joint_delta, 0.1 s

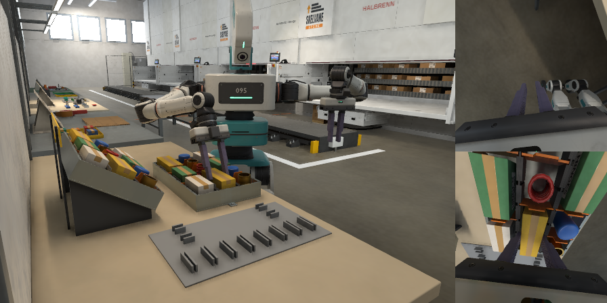R joints 76 31 -70 91 -111 82 26, 582 -101 914, 32 20 -93, -50 87 1, 52. L joints 98 83 -80 122 101 -105 -132, 337 372 987, 0 0 -100, 12 -99 0, 24. Torso joints 328. Base. Camera 1594 -90 1259, -97 2 -25, 2 100 1

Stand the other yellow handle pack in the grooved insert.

R499501500501499499500515 B500500500
